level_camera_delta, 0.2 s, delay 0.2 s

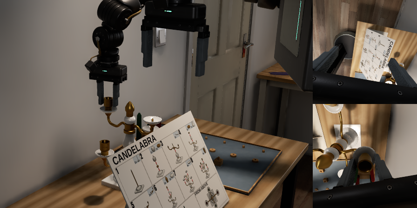R -141 443 1387, 0 100 0, -94 0 33, 40. L 38 199 871, 0 100 0, -83 0 55, 110. Camera 1507, 1 31 95, 100 -3 0

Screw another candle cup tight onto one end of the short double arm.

R499501500500500500478 L500500500
